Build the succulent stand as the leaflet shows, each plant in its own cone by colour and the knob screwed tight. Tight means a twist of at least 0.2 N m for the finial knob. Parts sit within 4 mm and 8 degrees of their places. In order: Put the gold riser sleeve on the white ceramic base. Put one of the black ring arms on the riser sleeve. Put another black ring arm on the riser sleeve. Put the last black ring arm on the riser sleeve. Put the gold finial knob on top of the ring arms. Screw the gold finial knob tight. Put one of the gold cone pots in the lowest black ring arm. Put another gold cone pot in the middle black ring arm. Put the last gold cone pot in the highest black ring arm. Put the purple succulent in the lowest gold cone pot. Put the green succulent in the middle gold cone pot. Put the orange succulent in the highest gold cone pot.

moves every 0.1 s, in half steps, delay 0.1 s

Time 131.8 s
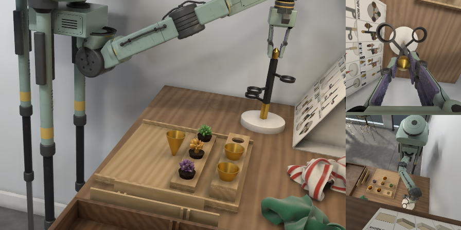C523 R597589612500600500401500512025e517566592

hold
R499500498500536500500
R499500498500572500500
R499500498501586502500e497492499
R499500498501586502500
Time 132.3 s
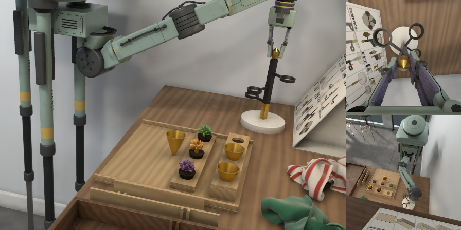C523 R597589612501600500408500539025e517566592

R499500498500586500500
R499500498500588500500
R497500499500588500500e497494503
R497500499500582500500
R498500501501552502500
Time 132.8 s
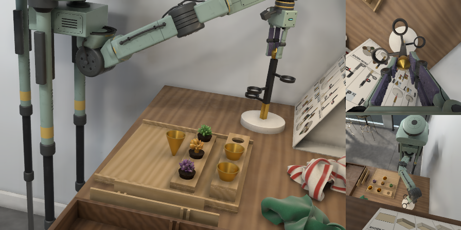C523 R597589612501600500464500593025e516564592

hold
R498500501500502500500
hold
hold
R498500501501536502500
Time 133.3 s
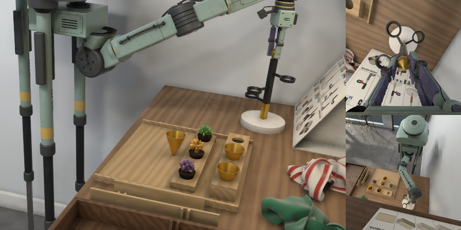C523 R597589612501600500487500599025e516564592

R498500501501572502500e496492502
R497500499500586500500
R497500499500586500500
R497500499501586502500
R497500499501586502500e496492502
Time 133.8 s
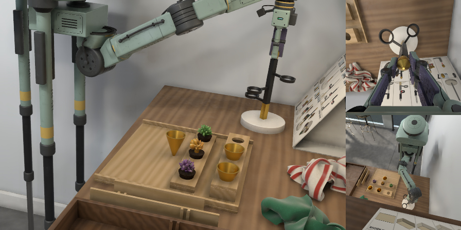C523 R597589612501600500544500590025e516563592

R498500501500588500500
R498500501500584500500
R498500501500552500500
hold
hold
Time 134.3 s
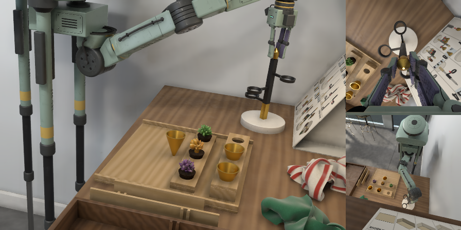C523 R597589612500600500592500540025e515562592

hold
R498500501500536500500
R498500501500572500500
R498500501500584500500
R500500500500588500500
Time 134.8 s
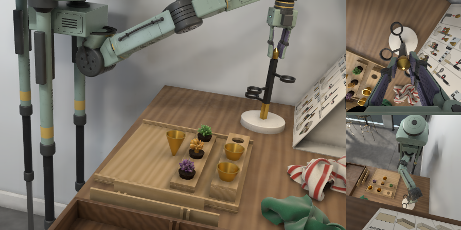C523 R597589612500600500599500515025e515561592

R500500500500588500500
R500500500500586500500
R501502502500588500500
R501502502500584500500
R501502502500552500500
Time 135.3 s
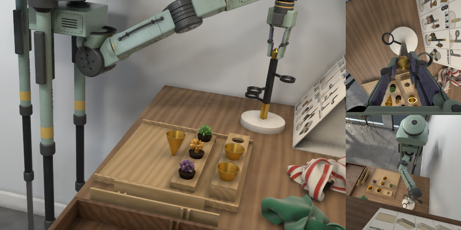C523 R597589612500600500579500438025e515561593

hold
hold
R500502500
R500502500500500500514
R500502500500500500510
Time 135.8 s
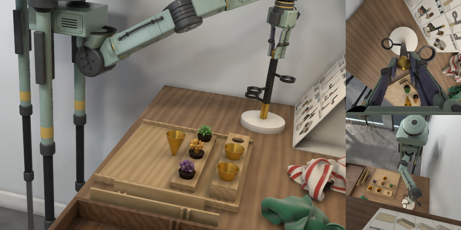C523 R597589612500600500563500422025e515561593

hold
hold
R500500500502492499500
R500500500500456500500
R500500500500416500500
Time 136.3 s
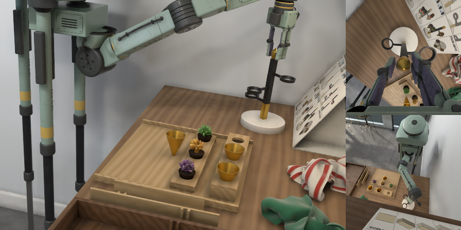C523 R597589612500600500567500426035e515561592

R500498500500396500500
R501498497500394500500e503504501
R501500497500392500500
R500500500500392500500
R500500500500392500500e503504501
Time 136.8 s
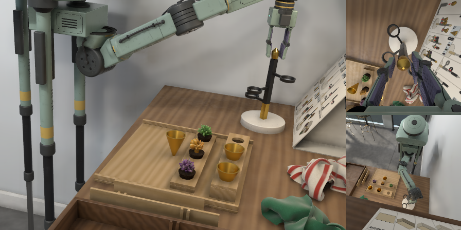C523 R597589612500600500599500512035e516563592

R500500500500392500500
R500498500500394500500
R500500500500394500500
R500502500500392500500e502502499
R500502500499390498500
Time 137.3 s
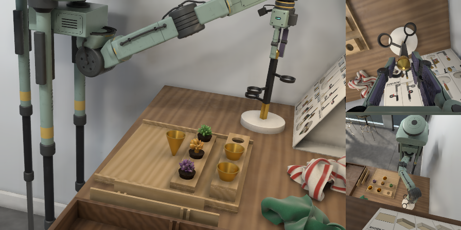C523 R597589612500600501544499590035e517565592

R501498502499390498500
R501500502498392501500
R503500501498392501500e502502506
R500500500500394500500
R500498500500392500500
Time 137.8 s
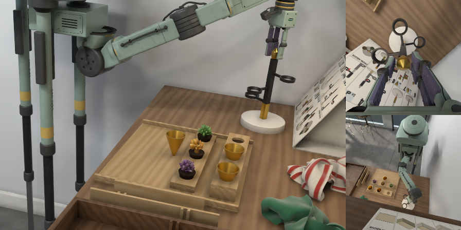C523 R597589612500600500447500585035e518566592

R500500500500392500500e503504501
R501500502500390500500
R498498501500392500500
R498500501500392500500e500502500
R500500500499392498500
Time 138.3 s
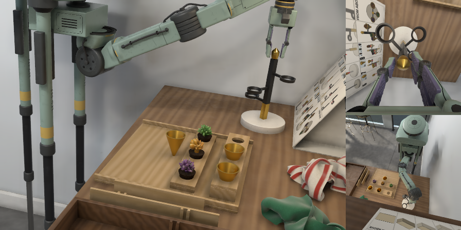C523 R597588612500600500400500502035e519568592

R500500500499392498500e499498498
R500500500500394500500
R500500500500392500500e500498500
R500500500500392500500
R500500500500392500500e500498500
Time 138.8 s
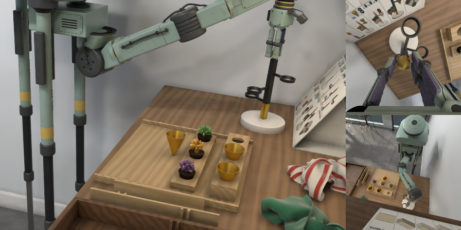C523 R597588612500600500444500417035e518568591

R500500500500400500500
R500500500500438500500
R500500500500476500500
hold
hold
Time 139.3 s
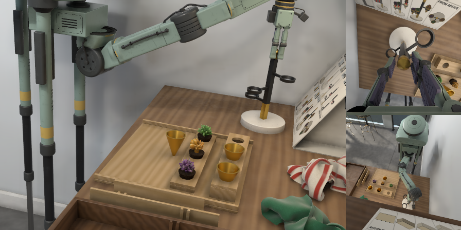C523 R597588612500600500500500400035e519568591

R500500500500502500484
hold
hold
hold
hold
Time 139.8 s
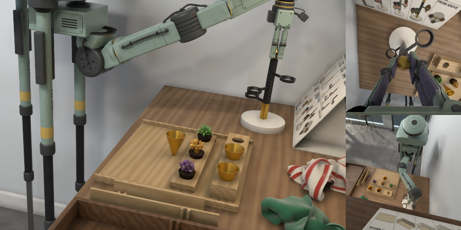C523 R597588612500600500499500400025e519568591

hold
R500500500500504500500
R500500500500534500500
R501500502500566500500e496492502
R500500500500582500500
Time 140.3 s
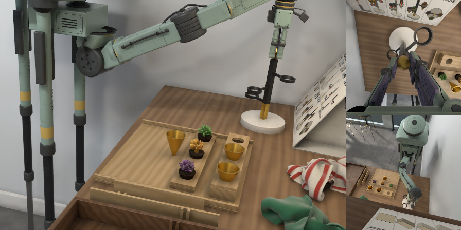C523 R597588612500600500482500402025e519568591

R500502500500584500500
R500502500500584500500
R500502500500580500500e496494502
R500502500500552500500
hold
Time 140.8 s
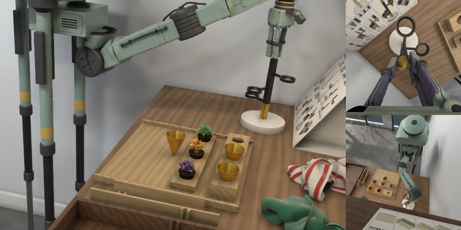C523 R597588612500600500420500440025e518567591

hold
hold
R500502500500534500500
R500502500500570500500
R500502500500586500500
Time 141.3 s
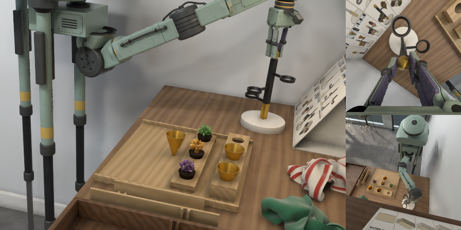C523 R597588612500600500410500457025e518566591

R500500500500586500500e498494501
R500500500500586500500
R500500500500580500500
R500500500500550500500
R500500500500518500500
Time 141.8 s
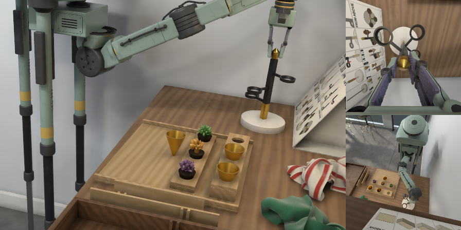C523 R597588612500600500405500530025e517566592

hold
hold
R500500500500536500500e496494502
R500500500500570500500
R499500498500584500500
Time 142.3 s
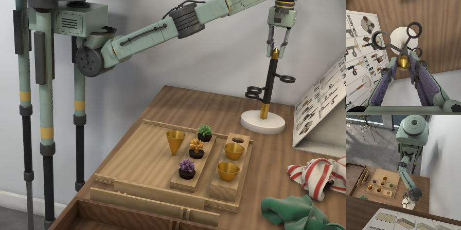C523 R597589612500600500413500549025e517565592

R499500498500584500500e496494500
R499500498500584500500
R500500500500582500500
R500500500500550500500
hold
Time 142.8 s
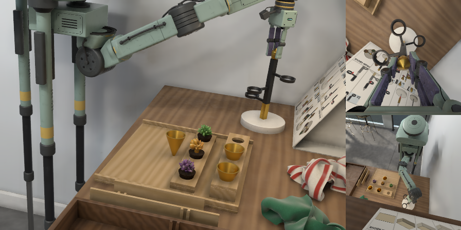C523 R597589612500600500469500595025e517564592

hold
hold
R500502500500536500500
R500502500500570500500e495492498
R500502500500584500500
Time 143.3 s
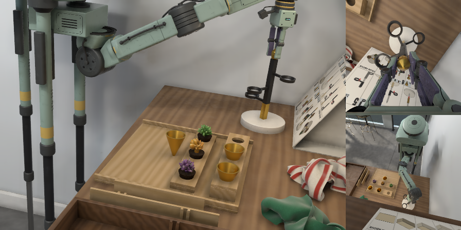C523 R597589612500600500489500599025e517564592

R500502500500586500500
R500502500500588500500e496494500
R500502500500578500500
R500502500500550500500
R500502500500518500500
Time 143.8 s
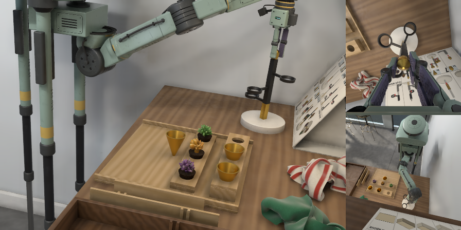C523 R597589612500600500559500581025e516563593

hold
hold
R500500500500532500500
R500500500500566500500
R500500500500578500500e494492500
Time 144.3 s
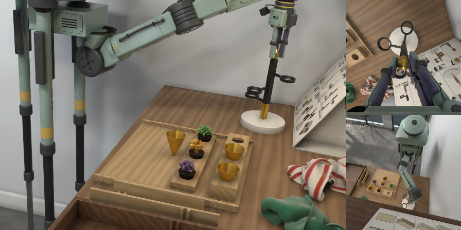C523 R597589612500600500574500568025e516562593

R500500500500582500500
R500500500500582500500
R500500500500574500500
R500500500500548500500
hold
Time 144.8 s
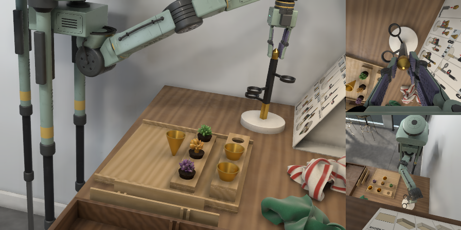C523 R597589612500600500600500504025e515561593

hold
hold
R500500500500532500500
R500500500500566500500
R500500500500580500500
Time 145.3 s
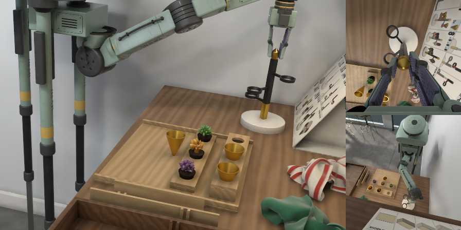C523 R597589612500600500599500484025e515561593

R501502502500580500500
R501502502500582500500
R501502502500576500500
R501502502500548500500
hold
